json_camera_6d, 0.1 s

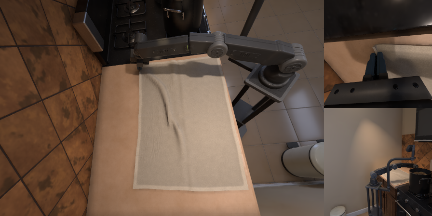R -125 -236 852, -16 33 93, 99 1 17, 2. Camera 704, -12 -37 -92
{"arm": {"position": [-0.125, -0.236, 0.852], "rotation": [-0.047, -0.945, 0.325, 0.985, 0.009, 0.169], "gripper": 0.002}}

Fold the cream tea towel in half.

{"arm": {"position": [-0.129, -0.237, 0.849], "rotation": [-0.046, -0.945, 0.324, 0.983, 0.016, 0.185], "gripper": 0.030}}
